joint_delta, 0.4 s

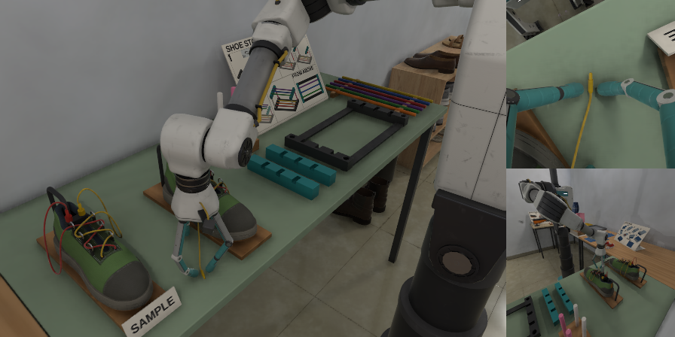R joints 82 7 -124 104 71 -59 74, 420 92 812, 0 0 -100, 86 51 0, 79, tips 0 -16 200, 14 8 200, -93 53 196. Torso joints 476. Camera -10 487 1419, 51 -67 -54, -80 -61 1

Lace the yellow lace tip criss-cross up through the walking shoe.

R500500500500500500500488t500510500i490495499m501500500
